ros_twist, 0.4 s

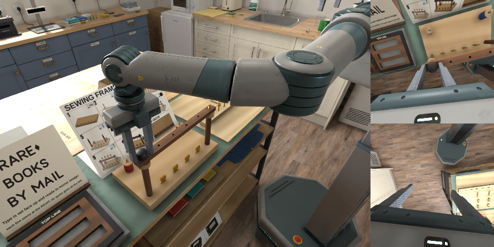R 437 -278 431, 0 0 -100, 0 100 0, 128. L 186 892 228, 0 -1 -100, 19 -98 0, 43. Base. Camera -259 1015 679, 67 -41 -62, -53 -85 -2

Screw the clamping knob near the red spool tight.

right_twist: {linear: {x: 0.000, y: 0.000, z: 0.000}, angular: {x: 0.00, y: 0.00, z: 0.00}}
right_gripper: {position: 0.128}
left_twist: {linear: {x: 0.000, y: 0.000, z: -0.001}, angular: {x: 0.01, y: 0.00, z: 0.04}}
left_gripper: {position: 0.003}
cmd_vel: {linear: {x: 0.000, y: 0.000}, angular: {z: 0.000}}
